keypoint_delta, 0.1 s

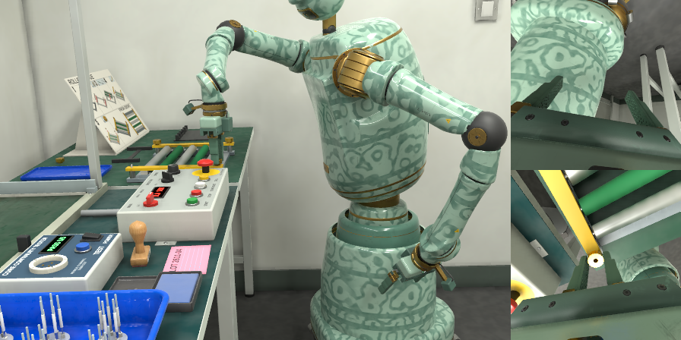R -119 344 1458, 0 100 0, 28 0 96, 26. L 358 680 1341, -30 78 56, -88 1 -48, 110. Base. Camera 1165, -1 25 97, 100 4 0

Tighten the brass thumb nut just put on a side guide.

R500499500503501507498501491 L500500500 B500500500
